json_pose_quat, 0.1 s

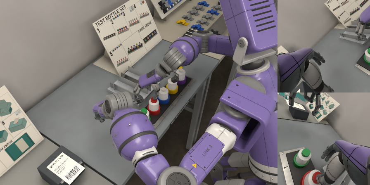R 437 107 98, -1 0 -100, 82 57 -1, 47, tips 14 15 124, 24 78 125, 7 77 125, -10 40 66. L 449 345 152, 0 0 -100, -96 27 0, 80, tips 15 1 124, 24 -94 126, 6 -94 125, -10 -40 66. Base. Camera -17 792 922, 42 -58 -70, -81 -58 -1
{"right": {"position": [0.437, 0.107, 0.098], "rotation": [0.005, -0.462, -0.887, 0.003], "gripper": 0.047, "thumb": [0.014, 0.015, 0.124], "index": [0.024, 0.078, 0.125], "middle": [0.007, 0.077, 0.125], "ring": [-0.010, 0.040, 0.066]}, "left": {"position": [0.449, 0.345, 0.152], "rotation": [0.001, -0.606, 0.796, 0.002], "gripper": 0.080, "thumb": [0.015, 0.001, 0.124], "index": [0.024, -0.094, 0.126], "middle": [0.006, -0.094, 0.125], "ring": [-0.010, -0.040, 0.066]}, "base": [0.000, 0.000, 0.000]}

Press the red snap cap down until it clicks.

{"right": {"position": [0.438, 0.106, 0.094], "rotation": [0.000, -0.463, -0.887, -0.002], "gripper": 0.045, "thumb": [0.016, 0.018, 0.125]}, "left": {"position": [0.450, 0.346, 0.152], "gripper": 0.079, "thumb": [0.015, 0.000, 0.124], "index": [0.024, -0.093, 0.126]}}
